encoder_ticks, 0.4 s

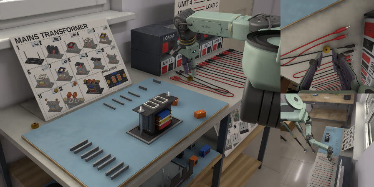R joints 80 95 -98 61 -100 82 -77, 642 -576 48, -3 -31 -95, 87 -49 13, 29. Torso joints 580. Base. Camera 171 516 512, 50 -74 -44, -83 -56 0
2956,3126,936,2740,914,2978,1168,29,580,0,0,2048

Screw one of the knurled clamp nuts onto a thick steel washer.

2956,3124,934,2747,911,2976,1176,29,580,0,0,2048
